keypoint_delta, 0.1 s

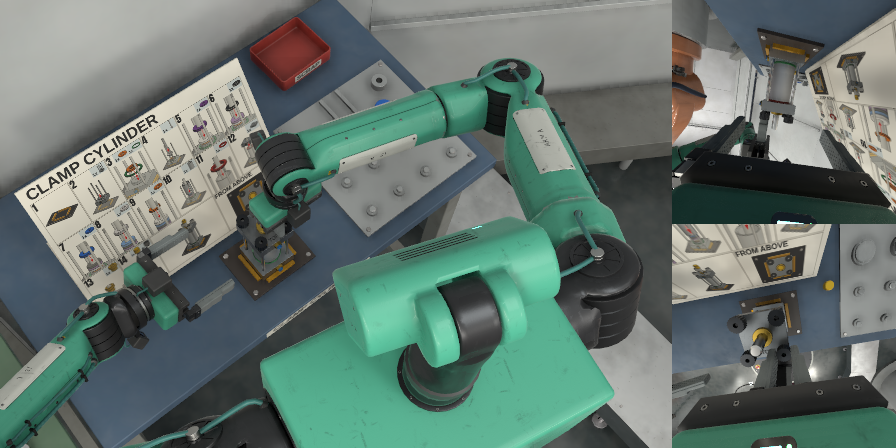R -33 1288 600, 0 100 0, 78 0 63, 20. L -167 1298 536, 72 21 66, -67 0 74, 110. Base. Camera 1436, 4 91 42, 100 -4 0

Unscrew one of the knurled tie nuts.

R499500500505500502495500496 B500500500
